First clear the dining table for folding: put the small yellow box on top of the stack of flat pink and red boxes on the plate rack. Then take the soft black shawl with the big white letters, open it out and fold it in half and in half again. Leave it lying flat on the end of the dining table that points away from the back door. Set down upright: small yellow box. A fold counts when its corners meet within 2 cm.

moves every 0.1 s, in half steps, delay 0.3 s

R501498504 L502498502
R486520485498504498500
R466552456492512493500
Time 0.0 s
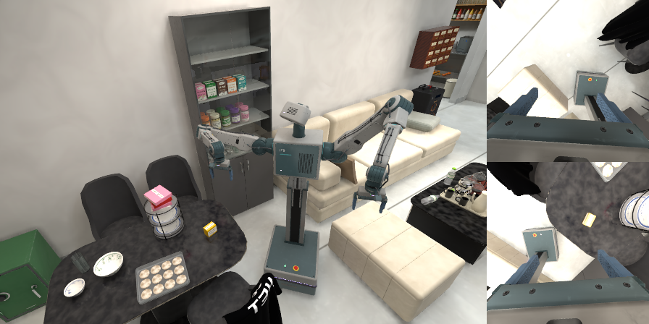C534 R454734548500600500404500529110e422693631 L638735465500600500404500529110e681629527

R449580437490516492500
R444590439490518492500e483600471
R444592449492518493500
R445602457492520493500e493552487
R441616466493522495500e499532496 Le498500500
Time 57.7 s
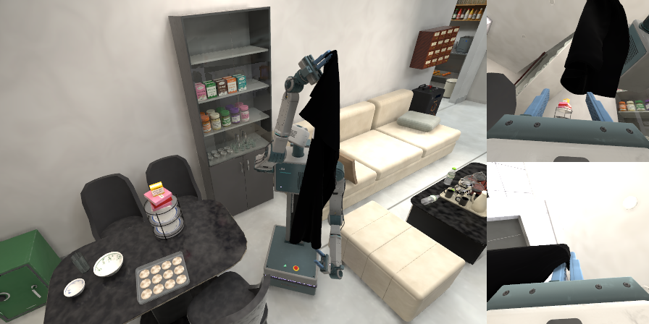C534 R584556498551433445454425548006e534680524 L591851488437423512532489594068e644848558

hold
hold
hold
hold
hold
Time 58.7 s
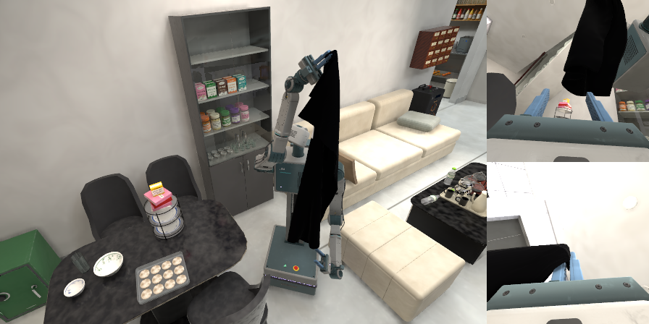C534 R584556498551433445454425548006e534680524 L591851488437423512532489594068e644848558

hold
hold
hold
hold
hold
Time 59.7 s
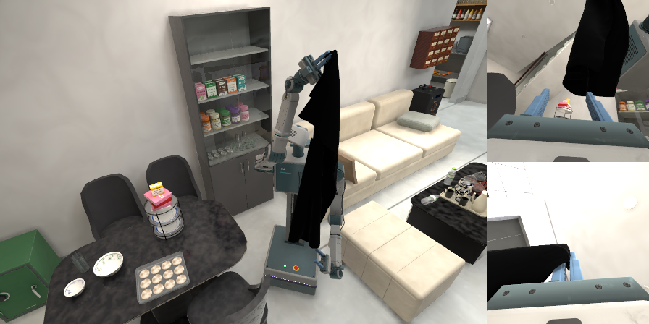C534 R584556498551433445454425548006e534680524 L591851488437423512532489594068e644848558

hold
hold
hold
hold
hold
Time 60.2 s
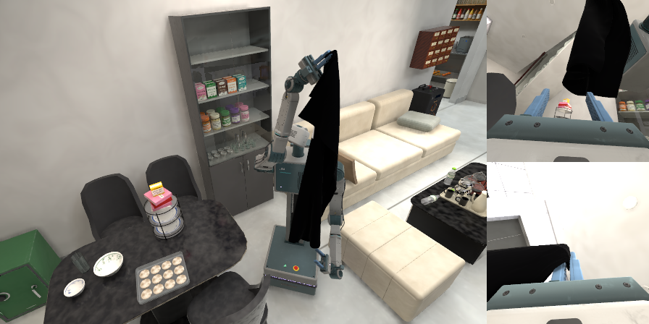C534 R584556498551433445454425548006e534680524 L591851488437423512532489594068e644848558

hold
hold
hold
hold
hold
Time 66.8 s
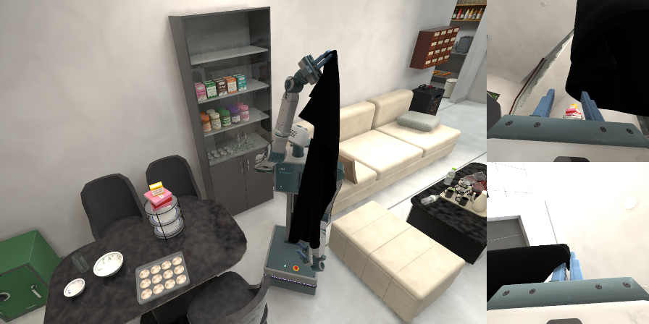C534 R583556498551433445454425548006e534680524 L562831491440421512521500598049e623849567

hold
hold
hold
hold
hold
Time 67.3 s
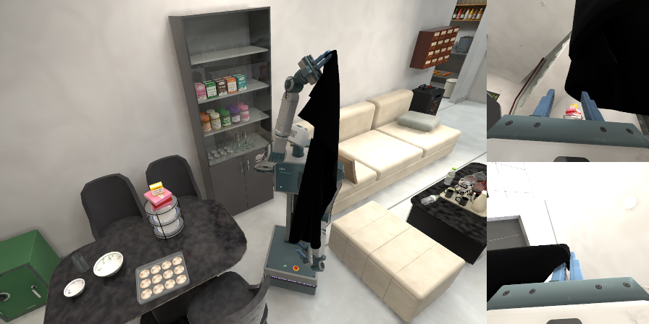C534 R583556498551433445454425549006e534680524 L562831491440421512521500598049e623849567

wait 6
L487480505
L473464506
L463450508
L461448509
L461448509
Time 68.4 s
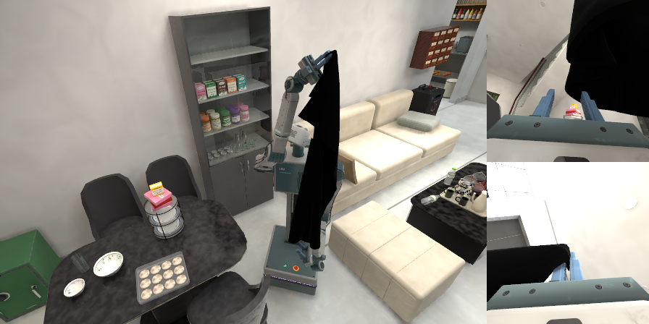C534 R584556498551433445454425548006e534680524 L561829491440421512521500598049e622849567

L465452508
L477464505
hold
L497494503
hold
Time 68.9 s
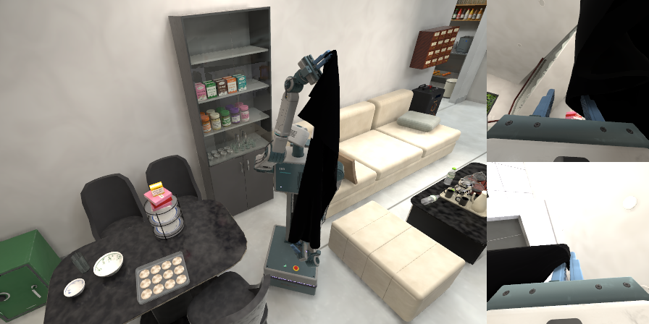C534 R583556498551433445454426549006e534680524 L553819493440421513521500598049e615847570

hold
hold
hold
L500496502498500498460
L500496502498500498460
L500496502500500500460
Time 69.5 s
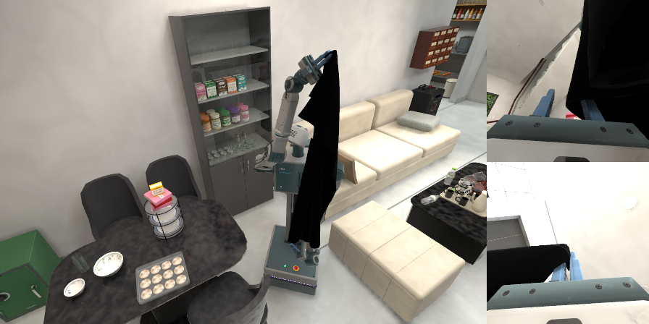C534 R583556498551433445454425548006e534680524 L552818493440421512521500598049e613847571

hold
hold
L498498502500500500464
hold
hold
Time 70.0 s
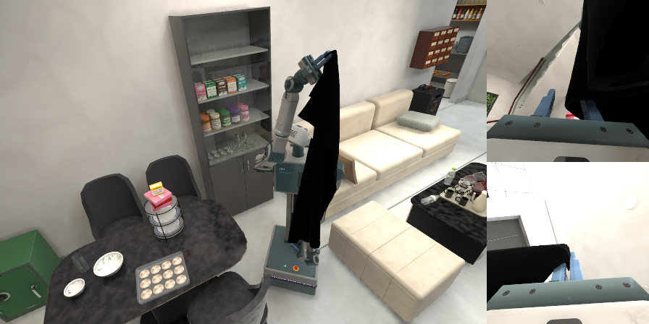C534 R583556498551433445454425548006e534680524 L552818493440421513521500598036e613847571

L500498502
hold
hold
hold
hold
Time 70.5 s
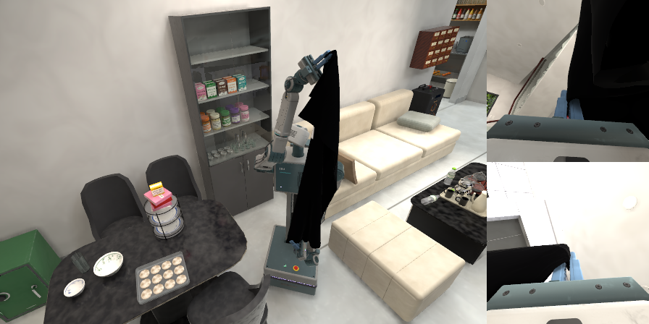C534 R583556498551433445454425549006e534680524 L552818493440421512521500598003e613847571

R499492504 L500492502
R499480504e500484500 L500480502e500484498
R499462504e500466500 L500464502e500466498
R499444506e498448502 L499446504e500452498
R499432506e498438509 L499434504e498448498
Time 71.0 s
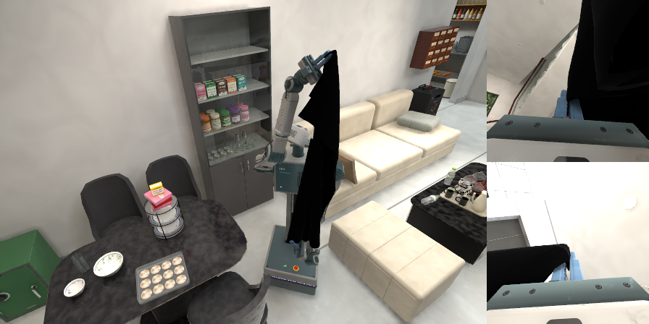C534 R583556498551433445454425548006e534680525 L552818493440421512521500598003e613847571

R501436506e499440506 L499436504e498448498
R499438506e499444504 L500440502e500448498
R499446504e500450498 L500448502e501448496
R498446502e500450498 L500448500e501448496
R500448502e500452498 L500448502e501448496
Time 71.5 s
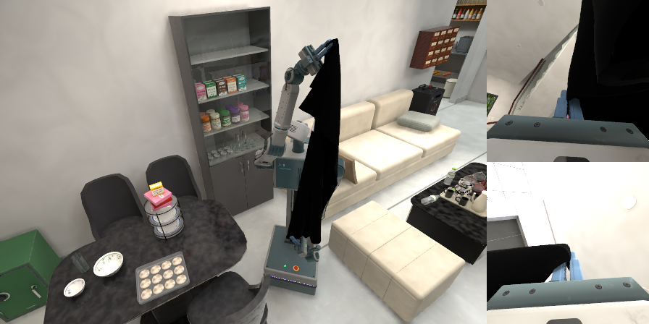C534 R583545498551433446454425548006e533669526 L552807493440421513521500598003e613838571

R501446504e500450500 L500446502e499450496
R499448506e500452498 L501448504e502450498
R500456508e500460492 L499458504e501450496
R499470506e501474487 L498474502e501462494
L498488502
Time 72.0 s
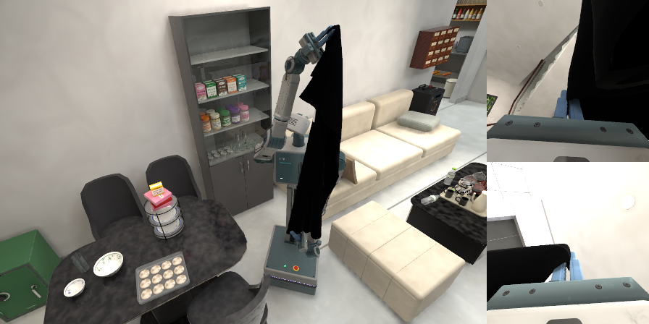C534 R583535498551433445454425548006e533658526 L552797492440421513521500598003e613827571

hold
L500496502
hold
hold
hold
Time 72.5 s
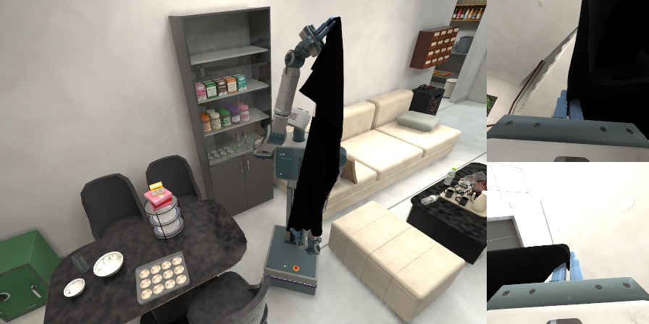C534 R583529498551433445454425549006e534652524 L552790493440421512521499598003e613820571

hold
R461520498502502502500 L526470478491490496500
R420546491507502505500 L554444455481482490500
R388564486510504508500 L574424437473474488500
R381568481510504510500 L577420432473472488500
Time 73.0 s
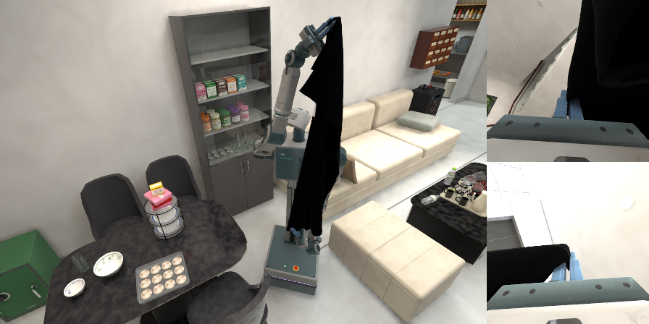C534 R583528498551433446454426549006e534652525 L552790493440421513521500598003e613820571

R382568485510504510500 L577420432473470488500
R385566490510504510500 L578416436473472488500
R388566494510504510500 L575414439473472488500
R388566492510504510500 L571410441473472488500
R387570490510504510500 L564408445473470488500
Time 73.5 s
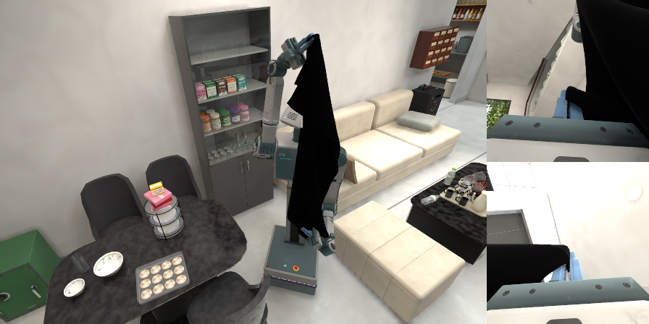C534 R562541494553440440460420545006e520662515 L566777480431429514505515599003e631821559

R387572488510504510500 L557404451473470488500
R395576488510504510500 L548398459473472490500
R402580491510504508500 L540392467476474491500
R415586494512504508500 L533386474476476493500
R423592496511502506500 L526380480476478495500
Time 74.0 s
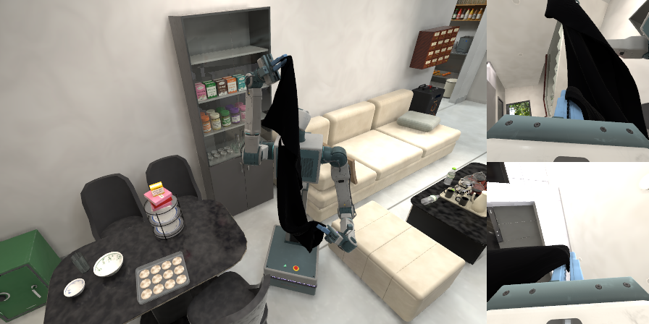C534 R538557491555449434467414539006e500673511 L582758467421440512487536592003e655816542

R434600496513496501500 L519374486476478495500
R442606496513492495500 L512370491476478493500
R450612497514488491500 L507368494476478493500
R459618499514488491500 L503366497476478493500
R470624503514488491500 L502364498476478493500
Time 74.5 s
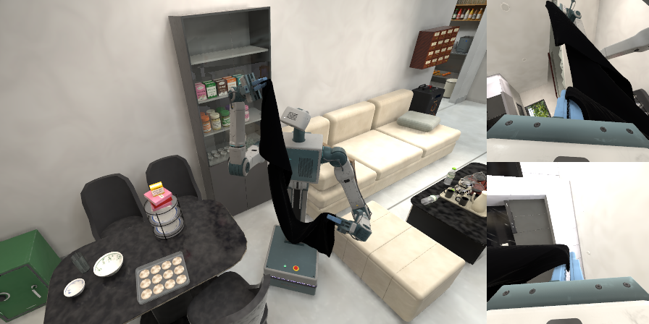C534 R519577489556457429472410533006e483688510 L589733460415448508475553581003e671806527

R476626503514488491490 L502362500474478493500
R479628505514488491500 L504362499474478493500
R480630502514488491500 L504364499476478495500
R480632502514488491500 L504364499476478495500
R480632502514486491500 L502364500476478495500
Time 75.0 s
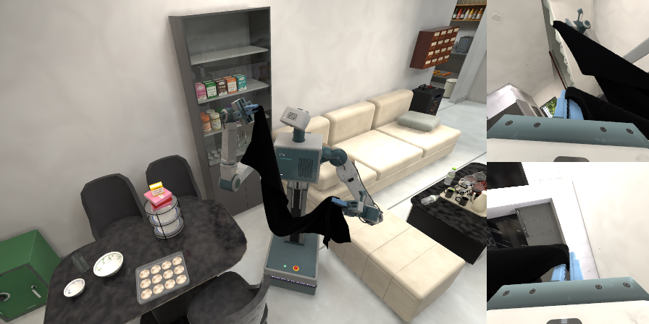C534 R510604488559460429463409520006e469713511 L590705459411455503467568565003e678792509

R479632505514486491500 L502362500476478493500
R479630505514486491500 L502362500476478493500
R480632504514488491500 L504362499476478493500
R480630502514488491500 L504362499476478493500
R480630502514488491500 L502364502476478493500
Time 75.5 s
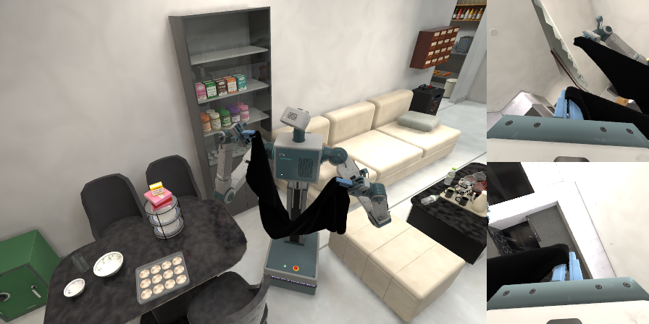C534 R506633487562463431456411508005e457742521 L590676458409459496462581546003e674775491

R480630502514488491500 L501366504476478493500
R485630505514488489500 L496370509476478495500
R489630505514488489500 L493372516474478495500
R493628508516486490500 L491374523474478493500
R499626506516486490500 L489376525476478493500
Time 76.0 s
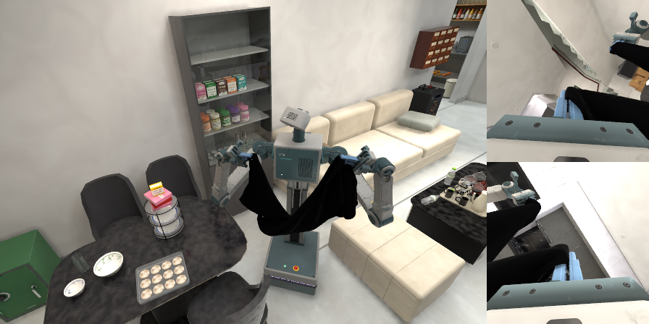C534 R501663487566466433449414494005e447767544 L591646457407464488462589524003e662753473

R506622509514488491500 L486380530483478496500
R512620510514488489500 L483382534488480501500
R517618511515482484500 L480386541493482504500
R523616513515476476500 L477388546495484505500
R530612514516472472500 L474390551495484505500
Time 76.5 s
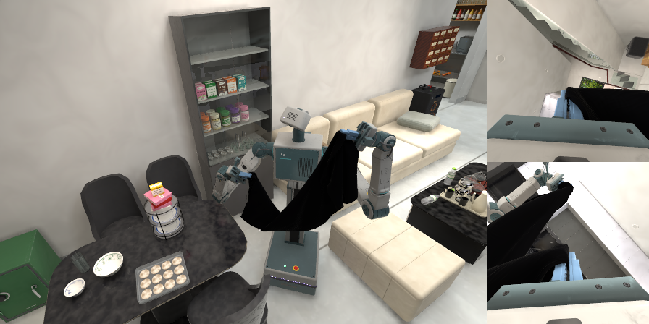C534 R500691488569468435444420480005e445784570 L588620460408466480465594502003e646727464

R536610515515472468500 L471394555495484505500
R541606518515470468500 L468396560495482503500
R546606521514470468500 L465400565495484503500
R552604521514470468500 L464400569495484503500
R556602521516470470500 L463400572495484505500
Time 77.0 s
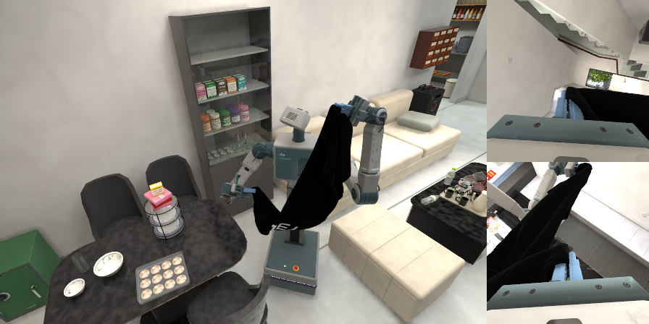C534 R504715489573463442437431464005e458801585 L583598468411464471464593495003e628703464

R558600520516470470500 L464400569495484505500
R558600520516470470500 L464402569493484506500
R558602520515470468500 L464402569493484506500
R560602520515472468500 L462402570493482506500
R560600520516472470500 L462400570495482505500
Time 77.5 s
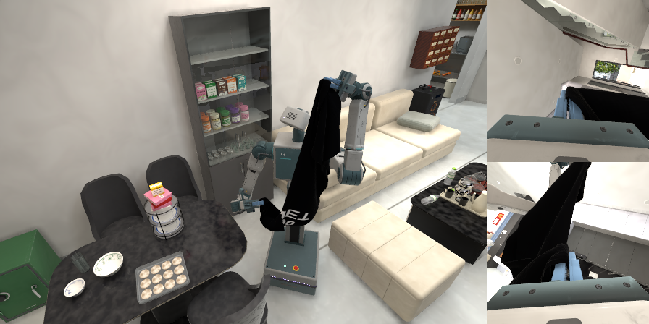C534 R516740494573450455433454442005e486816594 L574574483417460461463592487003e611679474

R558600520514470470500 L463402572495484505500
R556602521514470470500 L463402572495484505500
R555602519514470468500 L462402570495484505500
R557602518516470470500 L462402568493484504500
R553596517516472472500 L468406567493484506500
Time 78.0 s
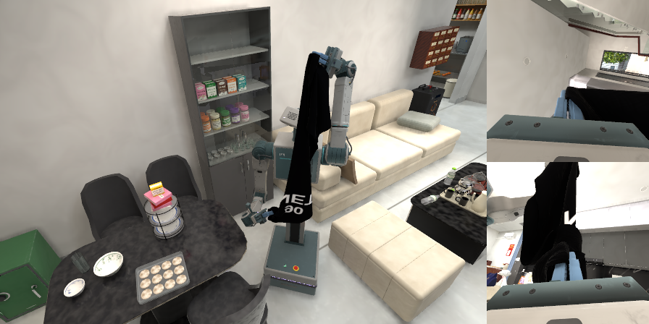C534 R528763498568437463439478424005e515822602 L565554497423457453463590479003e599659489

R538570514512480481500 L480430549
R518536508
L497488507
hold
hold
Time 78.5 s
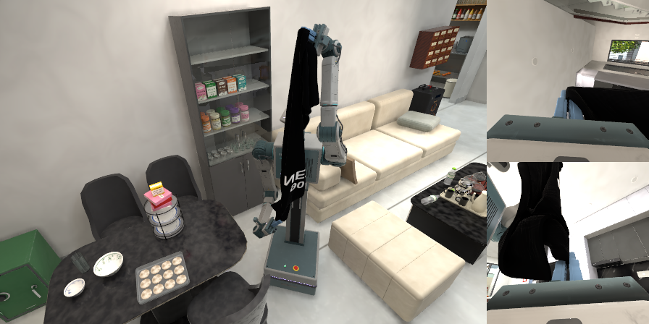C534 R539784501559425469453499412005e534820604 L557534511430454446463589471003e594643508

hold
R501498504500500502518 L504496509
R501498506
hold
hold
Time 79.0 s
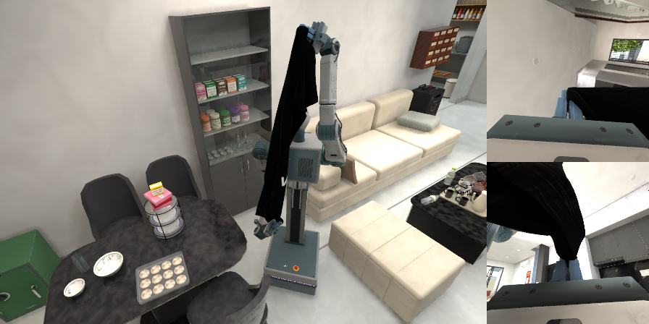C534 R540786501559425470454500411005e534820604 L556533510430453446463588471003e594643509

hold
hold
R502498502500500500523
hold
hold
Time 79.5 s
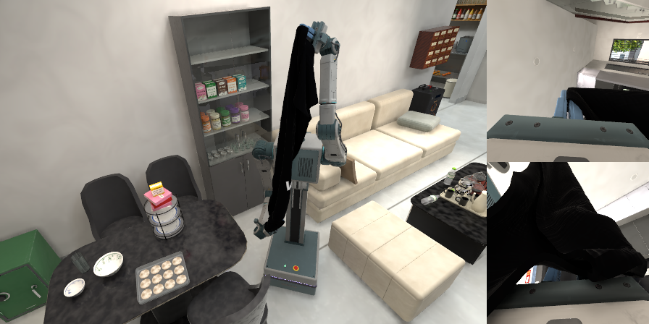C534 R540786502560426470454500411023e534820604 L557533512430453446463588471003e594643509

hold
R500500502500500500511
R498524502
R497552503500500500508
R497580503
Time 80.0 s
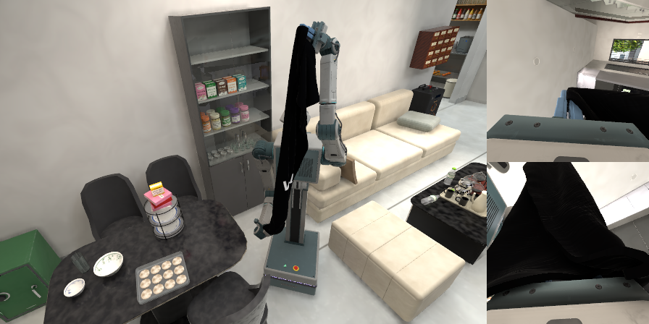C534 R540786502560426470454500411046e534820604 L557533512430453446463588471003e594643509

R497592505500500500507
R498596511500500498500
R504596520500500498504
R511592532498498498500
R518586543498498498504
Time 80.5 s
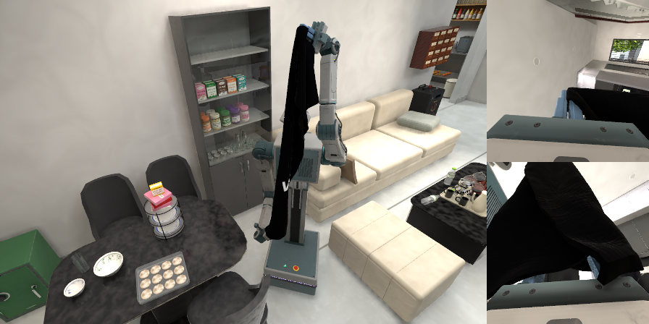C534 R539798502560426469454500411072e532821604 L556533511430453446463588471003e594643509

R522582553497500497500
R522578554
R517556541
hold
hold
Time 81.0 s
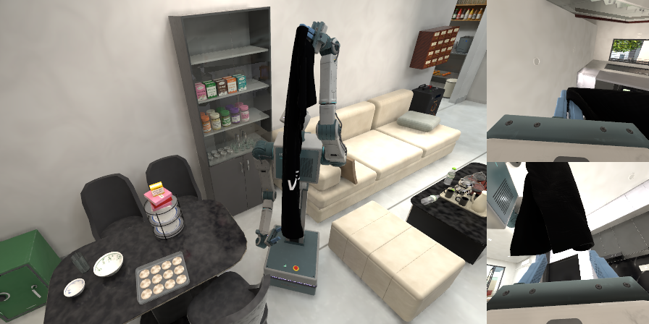C534 R541818508558424471455500411080e530821604 L556533511430453446463588471003e594643509

hold
hold
hold
hold
R502498502
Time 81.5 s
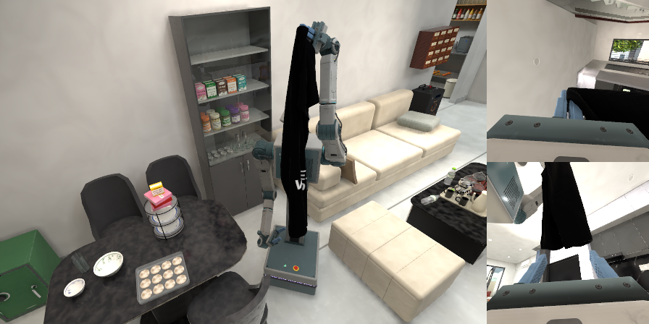C534 R543826513557424471454500411080e531821605 L557533511430453446463588471003e594643509

R504498499
hold
hold
hold
hold
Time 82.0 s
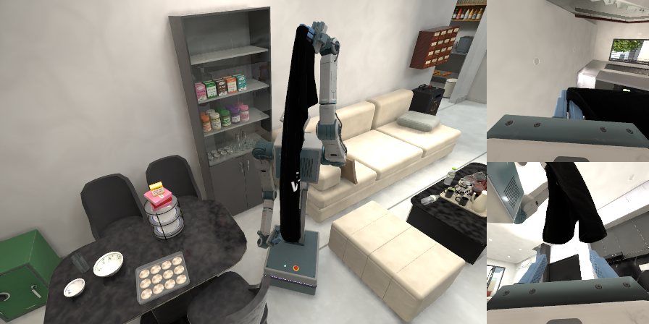C534 R544826513558424471454500411080e531821605 L557533512430453446463588471003e594643509

hold
hold
hold
hold
hold
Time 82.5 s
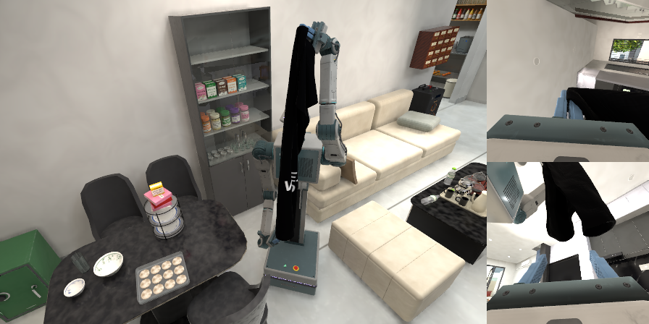C534 R544826513558424471454500411080e531821604 L556533511430453446463588471003e594643509

hold
hold
hold
hold
hold
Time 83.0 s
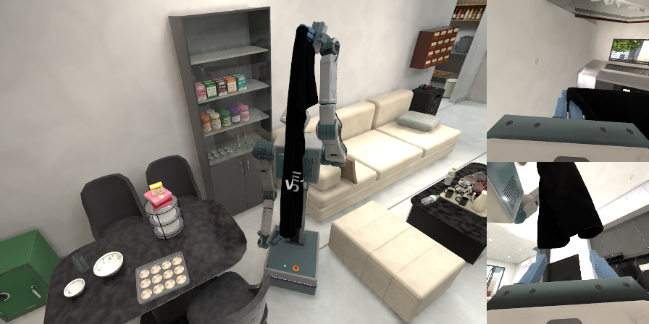C534 R544826513558424471454500411080e531821604 L557533511430453446463588471003e594643509

hold
hold
hold
hold
hold
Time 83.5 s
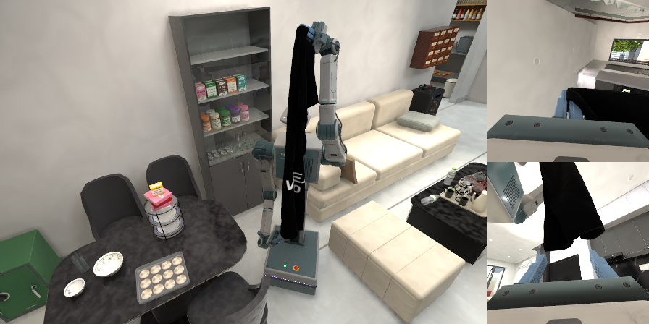C534 R544826513558424471454500411080e531821604 L557533511430453446463588471003e594643509

hold
hold
hold
hold
hold
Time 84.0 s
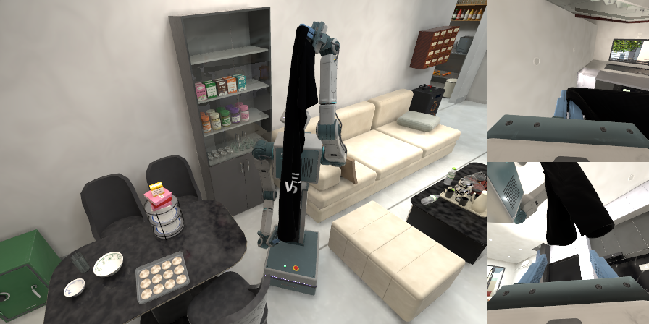C534 R544826513558424471454500411080e531821604 L557533511430453446463588471003e594643509

hold
hold
hold
hold
hold
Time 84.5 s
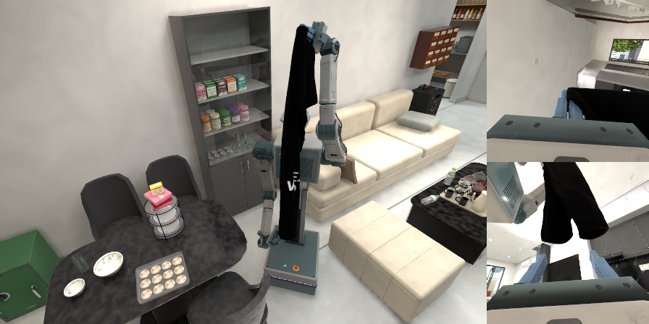C534 R544826513558424471454500411080e531821604 L557533511430453446463588471003e594643509

hold
hold
hold
hold
hold
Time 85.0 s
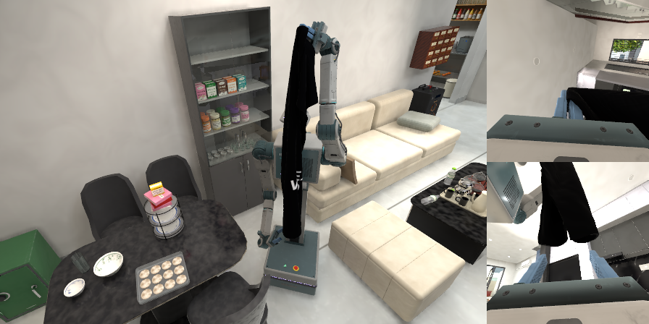C534 R544826513558424471454500411080e531821604 L557533511430453446463588471003e594643509

hold
hold
hold
hold
hold
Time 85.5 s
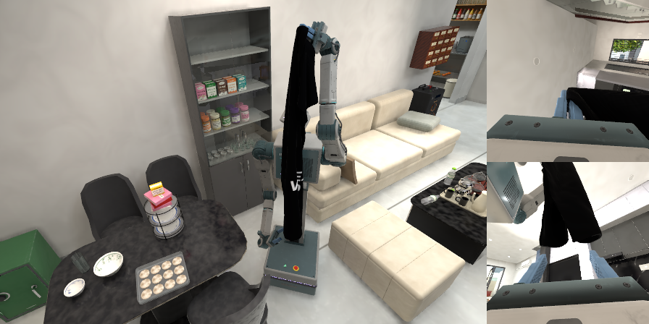C534 R544826513558424471454500411080e531821604 L557533511430453446463588471003e594643509

hold
hold
hold
hold
hold
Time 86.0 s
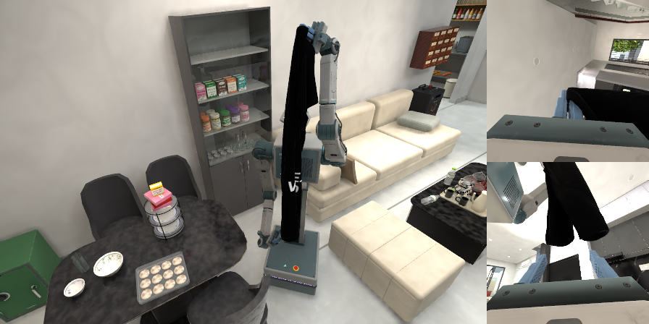C534 R544826513558424471454500411080e531821604 L557533511430453446463588471003e594643509

hold
hold
hold
hold
hold
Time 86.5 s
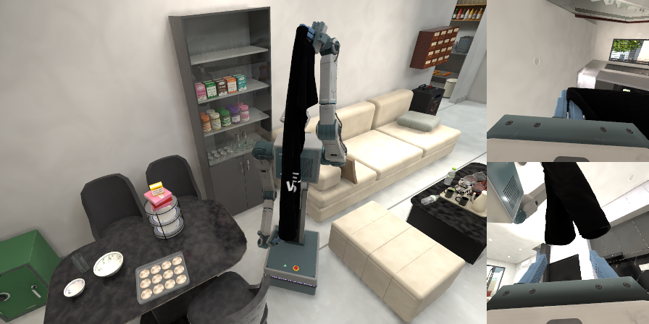C534 R544826513558424471454500411080e531821604 L557533511430453446463588471003e594643509

hold
hold
hold
hold
hold
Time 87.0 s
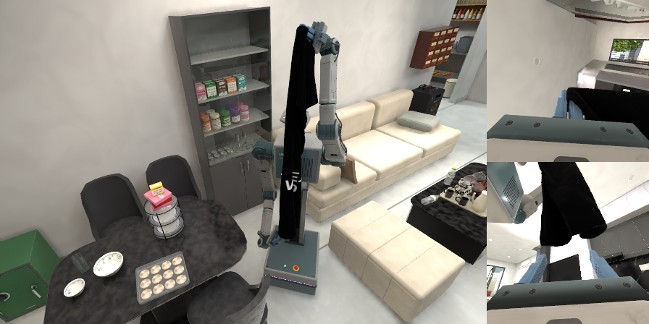C534 R544826513558424471454500411080e531821604 L557533511430453446463588471003e594643509

hold
hold
hold
hold
hold
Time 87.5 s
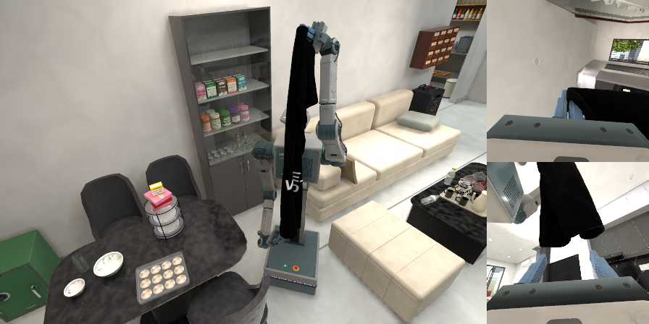C534 R544826513558424471454500411080e531821604 L557533511430453446463588471003e594643509

hold
hold
hold
hold
hold
